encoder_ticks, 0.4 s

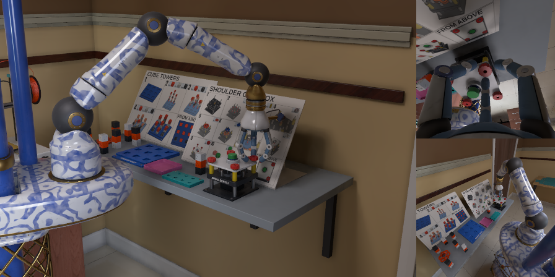R joints -3 40 -26 84 19 60 90, 574 -129 111, 0 0 -100, -46 -89 0, 38, tips 0 -27 147, 23 13 147, -24 13 147. Torso joints 497. Base. Camera -137 -1352 583, 40 87 -28, 91 -41 0
2019,2505,1757,3002,2264,2734,3073,38,0,-27,147,23,13,147,-24,13,147,497,0,0,2048

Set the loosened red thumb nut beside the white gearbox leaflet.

1941,2537,1632,3001,2357,2757,3569,32,0,-23,146,20,11,146,-20,11,146,497,0,0,2048
